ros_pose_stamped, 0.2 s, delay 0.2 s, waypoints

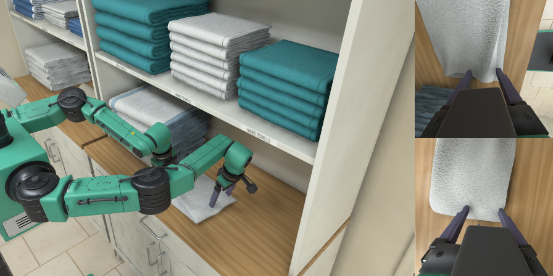R 562 -311 30, 1 31 -95, 100 0 1, 70. L 485 -128 42, 20 9 -98, -98 -5 -20, 57. Camera -37 -865 810, 58 60 -55, 72 -69 0
right_pose: {position: {x: 0.5621, y: -0.3107, z: 0.0298}, orientation: {x: -0.699, y: -0.698, z: -0.112, w: 0.109}}
right_gripper: {position: 0.0698}
left_pose: {position: {x: 0.4849, y: -0.1278, z: 0.0425}, orientation: {x: -0.722, y: 0.683, z: -0.040, w: 0.101}}
left_gripper: {position: 0.0570}

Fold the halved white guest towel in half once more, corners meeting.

right_pose: {position: {x: 0.5622, y: -0.3106, z: 0.0288}, orientation: {x: -0.699, y: -0.698, z: -0.112, w: 0.111}}
right_gripper: {position: 0.0699}
left_pose: {position: {x: 0.4853, y: -0.1283, z: 0.0355}, orientation: {x: -0.722, y: 0.683, z: -0.043, w: 0.101}}
